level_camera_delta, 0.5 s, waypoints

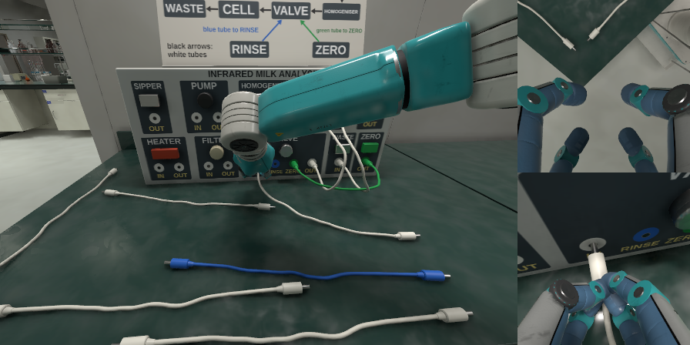R -2 217 472, 9 67 73, 65 52 -56, 0, tips 0 -1 121, 6 0 125, 0 8 122, -9 0 123. L -318 -57 137, 0 100 0, 100 0 8, 40, tips 0 27 123, 27 0 123, 0 -27 123, -27 0 123. Base. Head -5 26. Camera 278, 0 44 90, 100 0 0

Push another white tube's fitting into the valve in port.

R499501501500500500500t500526476i458500453m500463461r538500461 L500500500500500500501t500500500i500500500m500500500r500500500 E499500
